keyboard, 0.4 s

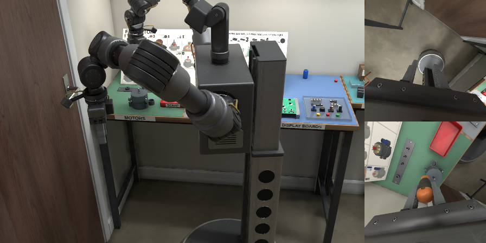R -238 737 1820, -1 100 0, 53 0 -85, 31. L -271 659 1039, 0 100 0, -13 0 99, 39. Base. Camera 962, -2 51 86, 100 4 0

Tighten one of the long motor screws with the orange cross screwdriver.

R> q18 x9
